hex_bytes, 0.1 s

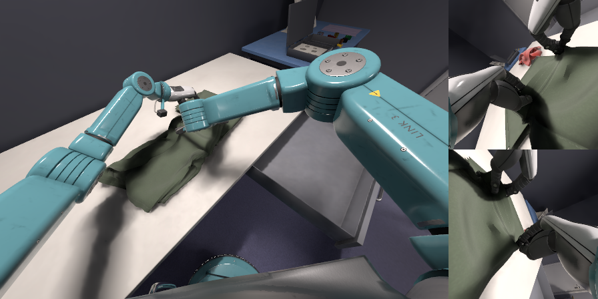R -2 386 432, 36 90 23, 9 -28 96, 0, tips 11 51 120, 23 53 125, 5 55 125. L -127 388 515, 18 95 26, -75 30 -59, 0, tips 19 -44 123, 22 -59 126, 4 -52 123. Base. Head -8 52. Camera 1260, 0 79 61, 100 0 0

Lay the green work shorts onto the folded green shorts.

800800800800800800FFF800800800800800800800800800800800800800800800FFF80080080080080080080080080082D7D5800800800
